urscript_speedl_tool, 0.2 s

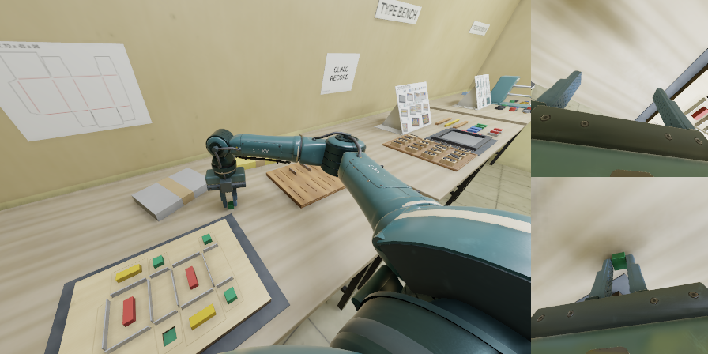R -116 397 430, 0 100 0, 99 0 16, 21. L -492 294 -23, 0 100 0, 62 0 78, 110. Base. Head -34 35. Camera 421, 0 57 82, 100 0 0

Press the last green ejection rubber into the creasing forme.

speedl(in_tool([0.000, 0.000, 0.000, 0.00, 0.00, 0.00]), a=5) # right
rq_move(255) # right
speedl(in_tool([0.000, 0.000, 0.000, 0.00, 0.00, 0.00]), a=5) # left
rq_move(0) # left
set_base([0.000, 0.000, 0.00])
set_head([0.00, 0.00])
